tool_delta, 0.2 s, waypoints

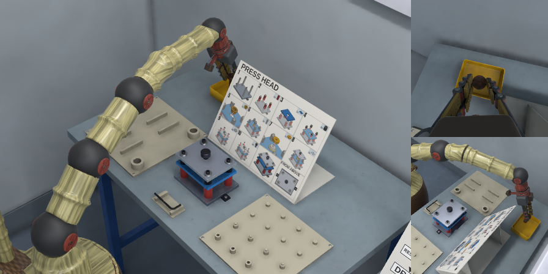R 80 1360 1926, 24 90 36, 83 0 -56, 34. Base. Camera 1470, -1 65 76, 100 1 0

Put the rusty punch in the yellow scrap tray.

R500500502500500500490 B500500500
